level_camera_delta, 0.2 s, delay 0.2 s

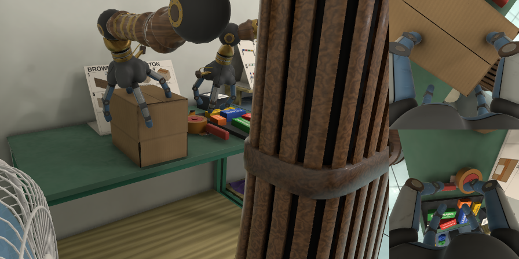R 71 349 1303, -19 95 26, 10 -25 96, 70, tips 0 -46 179, 43 0 179, 0 43 179, -44 0 179. L -181 299 1082, 15 91 38, 90 -29 34, 190, tips 0 105 178, 106 -1 178, 0 -104 179, -105 0 179. Base. Camera 1296, 0 33 94, 100 -1 0

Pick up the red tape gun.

R510525495500513503499t500502500i501500500m500501500r500500500 L501506498496499500485t500496502i486497504m500500500r500500500 B500500500
